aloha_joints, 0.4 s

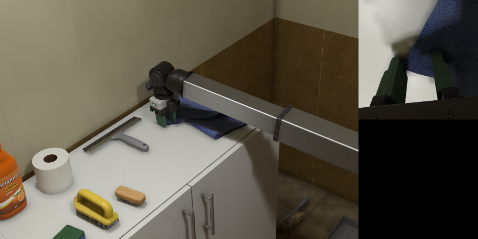R joints 38 97 295 319 0 -97 13, 837 -713 15, 0 0 -100, -78 -63 0, 34. Camera 861 1042 1165, -3 -84 -55, -99 8 -6
[0.671, 1.692, 0.295, 0.319, 0.002, -1.695, 0.218, 0.37]

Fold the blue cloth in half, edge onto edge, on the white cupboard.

[0.672, 1.688, 0.295, 0.319, 0.003, -1.697, 0.220, 0.19]
